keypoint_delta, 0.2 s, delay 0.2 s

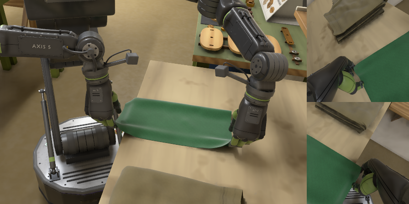R -68 558 626, 29 85 44, -9 48 -87, 14, tips 15 27 124, 15 69 126, 6 44 73, -10 40 65, -21 39 59. L 249 558 572, -3 90 44, 15 -43 89, 13, tips 15 -27 124, 15 -67 125, 6 -44 74, -10 -40 63, -22 -40 57. Base. Camera 1383, 4 62 78, 100 -6 0

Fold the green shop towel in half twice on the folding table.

R498498502499503496499501496t500499500i500498499m500500502r500500500l500500501 L504497504500504494499504485t500500500i500500500m500500500r500500503l501501503
